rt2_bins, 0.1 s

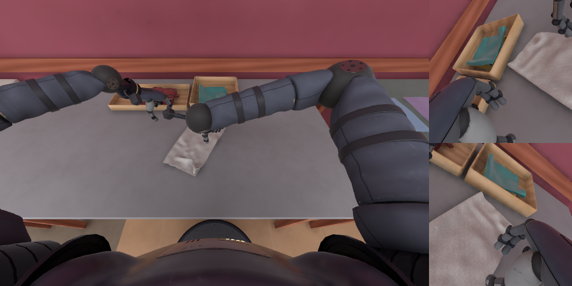R 480 22 65, 1 0 -100, 97 -26 1, 40, tips 15 20 124, 24 74 125, 6 74 125, -10 40 66, -21 39 60. L 570 220 89, 0 0 -100, -73 68 0, 46, tips 15 -16 124, 24 -78 125, 6 -77 125, -10 -40 66, -21 -39 60. Base. Head 0 54. Camera 123 0 506, 58 0 -81, 0 -100 0

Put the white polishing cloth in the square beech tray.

0 128 128 120 128 128 126 145 128 128 128 128 128 128 128 128 128 128 128 128 128 128 128 128 128 128 128 128 128 133 128 128 128 128 128 128 128 128 128 128 128 128 128 128 128 128 128 128 128 128
